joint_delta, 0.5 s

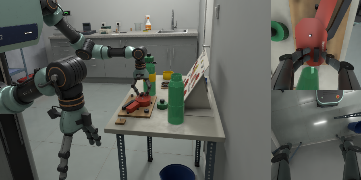R joints 27 0 88 0 -115 -90, 544 -237 164, 0 0 -100, 0 100 0, 126, tips 0 -75 146, 12 74 147, -12 74 147. L joints 8 37 81 37 -90 2, 452 480 60, 0 0 -100, -99 -13 0, 29, tips 0 23 145, 12 -22 146, -12 -22 146. Torso joints 835. Base. Camera 884 -638 536, -36 86 -36, 93 37 -5

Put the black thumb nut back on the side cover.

L497520534521474519501t500500500i500500500m500500500 B500500500
